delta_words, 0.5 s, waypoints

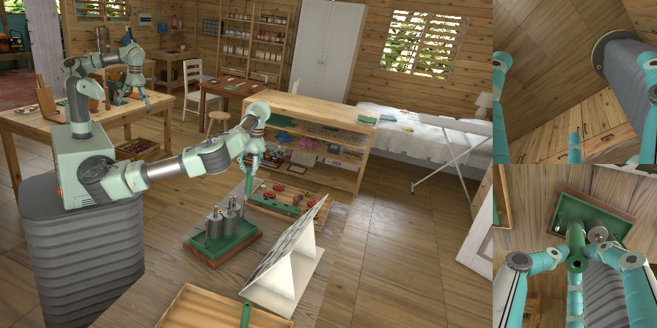R 78 582 1153, 0 100 0, -74 0 -67, 19, tips 0 -15 146, 16 10 146, -16 9 146. L -500 497 1619, 0 100 0, 85 0 -53, 142, tips 0 82 147, 71 -41 147, -71 -41 147. Base. Camera 910, 5 43 90, 99 -10 0

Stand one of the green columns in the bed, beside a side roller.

R left 7 down 32 away 50 cw 2 close 15t500516492i481488489m519488489 L right 0 B500500500
